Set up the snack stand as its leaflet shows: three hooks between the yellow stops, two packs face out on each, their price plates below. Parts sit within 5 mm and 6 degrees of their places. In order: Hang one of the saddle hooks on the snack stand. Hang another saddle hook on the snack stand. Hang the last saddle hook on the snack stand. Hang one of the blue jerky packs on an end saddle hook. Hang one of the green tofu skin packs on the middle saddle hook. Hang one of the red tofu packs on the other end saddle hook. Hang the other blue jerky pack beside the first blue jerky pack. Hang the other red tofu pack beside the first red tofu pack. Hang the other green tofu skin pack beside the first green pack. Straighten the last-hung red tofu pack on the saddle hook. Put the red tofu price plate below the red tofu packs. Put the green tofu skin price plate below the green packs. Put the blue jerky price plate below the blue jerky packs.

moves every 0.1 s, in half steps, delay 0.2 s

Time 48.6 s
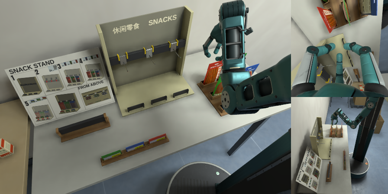C552 R571625401497599510449507414027t500478653i519511652m481511653e567605324

R558540436491512498500
R557542438491512498500
R555544439491512498500
R550542442491510498500
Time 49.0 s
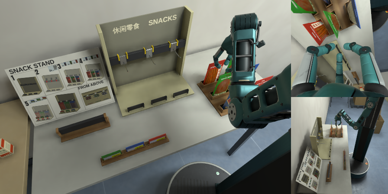C552 R582632389499600505442503418027t500478653i519511652m481511653e570609313

R538536456494506497500
R524528471499504499500
R511516485
hold
